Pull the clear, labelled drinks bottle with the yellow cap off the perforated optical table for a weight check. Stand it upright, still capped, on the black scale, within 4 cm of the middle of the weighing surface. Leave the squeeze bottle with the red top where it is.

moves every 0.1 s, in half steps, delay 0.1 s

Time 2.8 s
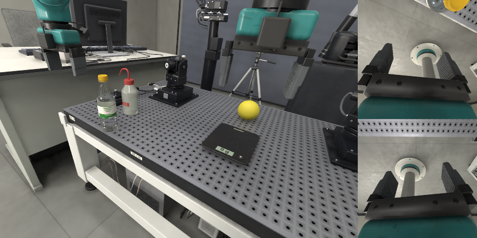C529 R535522318500600500592500462094 L418535375500600501592500462094

hold
L500500502502502498500
L502500502504504496500
L502500506508506492500
L504500510512512486500
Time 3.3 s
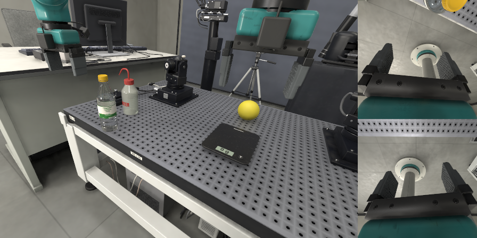C529 R535522318500600500592500462094 L419535376502600503591499460094

L506502512516516480500
L508502514518518478500
L508500516521518476500
L508498516521520476500
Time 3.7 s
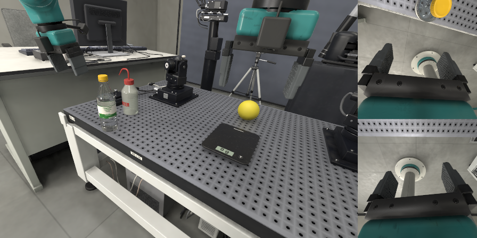C529 R535522318500600500592500462094 L420535379517597514585492448094

L508498514521520476500
L506500514518516478500
L506500514516516480500
L508500512516518478500
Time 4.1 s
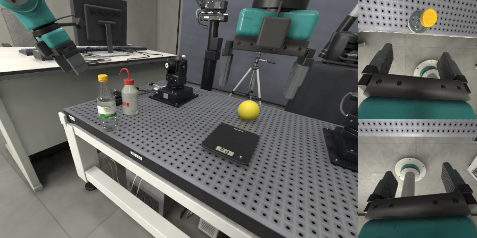C529 R535522318500600500592500462094 L422535382538589525574487434094

L508500512519520476500
L506500512521518476500
L508498512521518476500
L508498514521520476500
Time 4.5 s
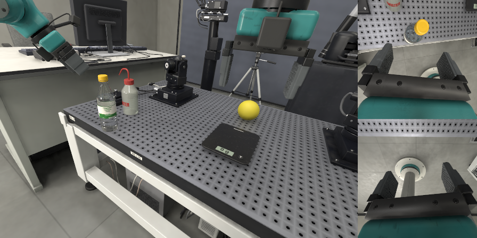C529 R535522318500600500592500462094 L423535385554579530563486424094

L506498514521520476500
L508498512521518476500
L508498510519518476500
L506498512521520476500
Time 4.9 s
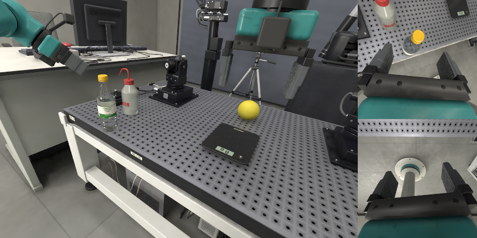C529 R535522318500600500592500462094 L425534387571563531548489413094

L504498512521520476500
L506498510518518478500
L506496510518516478500
L504498508514514482500
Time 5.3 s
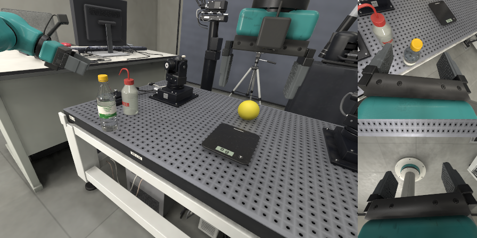C529 R535522318500600500592500462094 L427534390585545528534495406094

L502498506512512486500
L502500504508508490500
L500500502504504494500
hold
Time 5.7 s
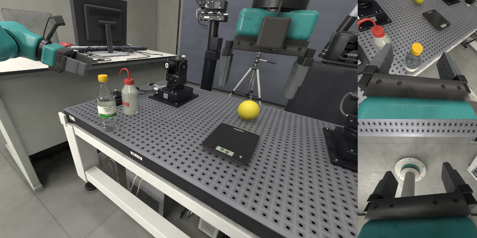C529 R535522318500600500592500462094 L427533391590535524526500403094

L500500500
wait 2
L508504502
L518512504500500500487
L532522507
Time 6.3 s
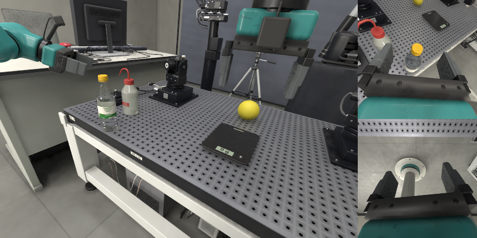C529 R535522318500600500592500462094 L428533391591534524526500403094

L544528511500498500476
L546530511
L542528511500500500480
L536526509
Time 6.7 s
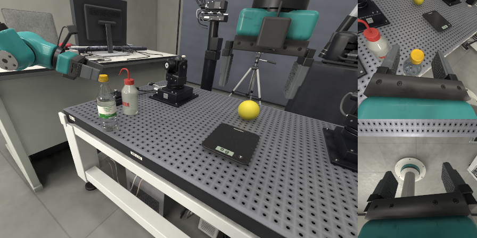C529 R535522318500600500592500462094 L436539393591534525526500403067

L528520507500500500480
L520512504
L510506504
L504504502
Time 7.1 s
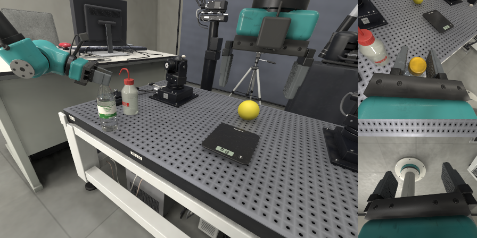C529 R535522318500600500592500462094 L443543395591534524526500403038

hold
hold
L500500500500500500462
hold
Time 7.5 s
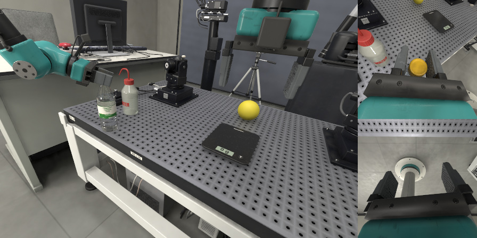C529 R535522318500600500592500462094 L443544395591534524526500403038

hold
hold
L500498500
L500488500
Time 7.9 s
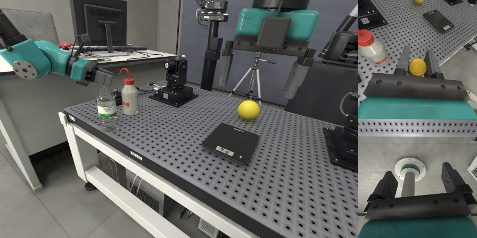C529 R535522318500600500592500462094 L443544395591534524526500403031

L500472500
L500458500
L500450500
L500454500
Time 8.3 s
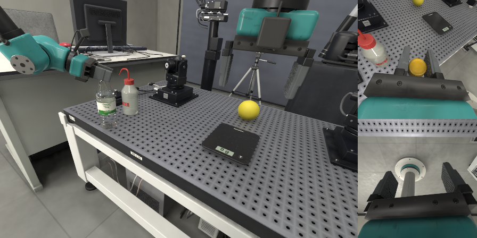C529 R535522318500600500592500462094 L443539395591534524526500403031

L500466500
L500484500
hold
hold
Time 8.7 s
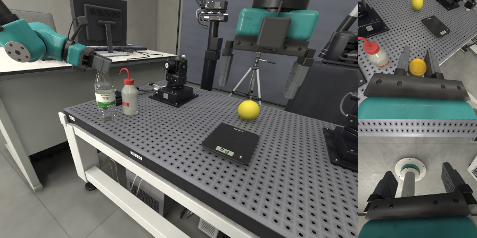C529 R535522318500600500592500462094 L443532395591534524526500403031

hold
L510498500
L526498499
L552498497500498500500
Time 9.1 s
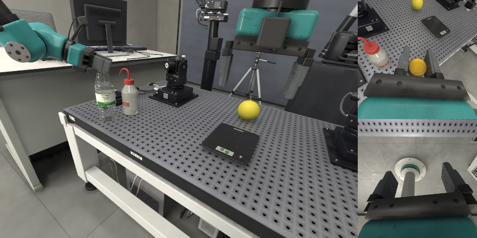C529 R535522318500600500592500462094 L444532395591534524526500403031

L572498496500496500500
L592498492
L600498492500496500500
L600500494
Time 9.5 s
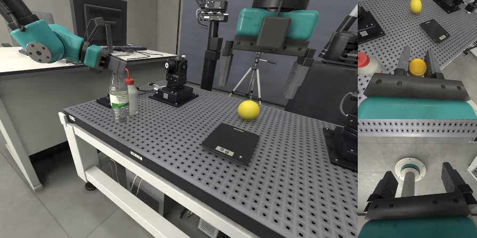C529 R535522318500600500592500462094 L459532394591534525527500404031

L602500492500496502500
L604498492
L604498492500496500500
L600498494
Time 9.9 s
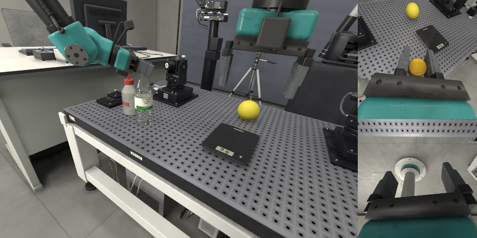C529 R535522318500600500592500462094 L482532392590534528529500404031

L602498492500496500500
L604498492
L602498492500496500500
L600498494
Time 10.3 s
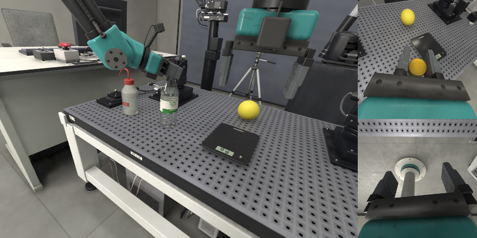C529 R535522318500600499592500462094 L505532390589534530532500405031

L602498492500496500500
L600500494
L602498492502496500500
L602498492502496500500
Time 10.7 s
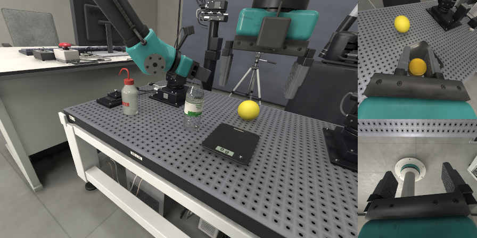C529 R535522318500600500592500462094 L527532389589534532534499406031

L600498494500496500500
L602504494500496502500
L596506494500496500500
L584512494500496500500
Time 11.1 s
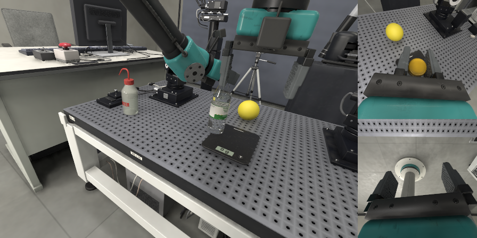C529 R535522318500600500592500462094 L550532387587534534536500407031

L568520496
L540524499
L518526502
L504518504
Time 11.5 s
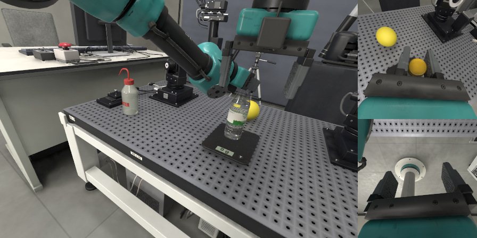C529 R535522318500600500592500462094 L565537386587535536538500407031

L498514502
hold
hold
L500498500
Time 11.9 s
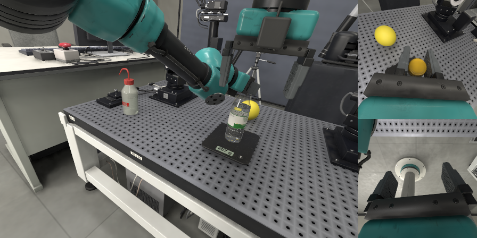C529 R535522318500600500592500462094 L565539386587534536538500408031

hold
hold
hold
L500500500500500500515
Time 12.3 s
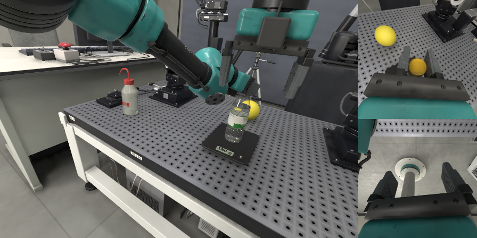C529 R535522318500600500592500462094 L565539386587534536538500408031

L500500500500500500513
hold
hold
L500500500500500500540
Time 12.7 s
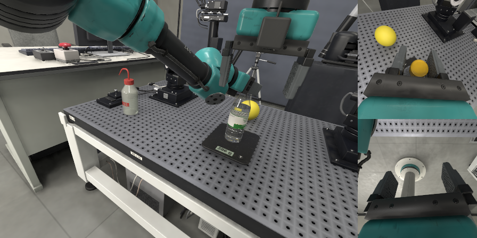C529 R535522318500600500592500462094 L565539386587534536538500408044

L492496498500500500540
L482490494500500500540
L466472485500500500538
L451460477
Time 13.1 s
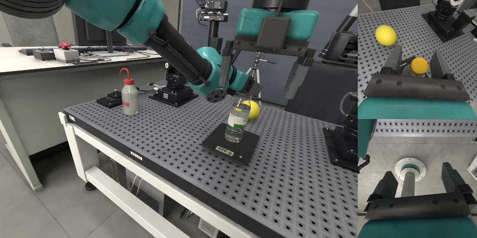C529 R535522318500600500592500462094 L563538386587534536538500408065

L439448475
L433444472
L445452475
L462466481
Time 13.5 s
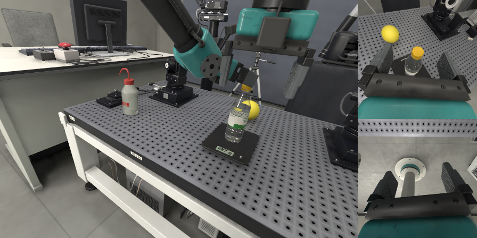C529 R535522318500600500592500462094 L551528381587534536538500408094

L480484492
L492492498500500500500
hold
hold
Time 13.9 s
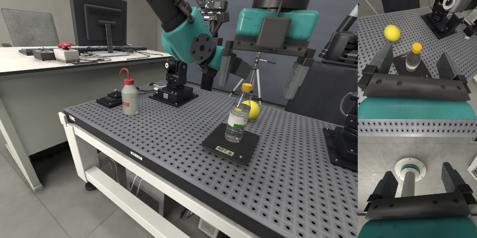C529 R535522318500600500592500462094 L545523378587534536538500408094

hold
hold
hold
hold
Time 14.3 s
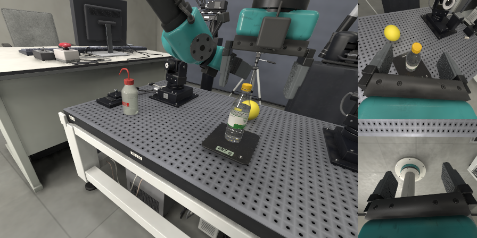C529 R535522318500600500592500462094 L545523378587534536538500408094

hold
hold
hold
hold
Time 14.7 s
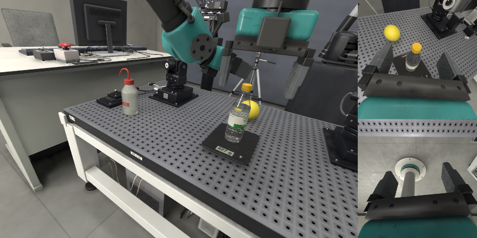C529 R535522318500600500592500462094 L545523378587534536538500408094

done
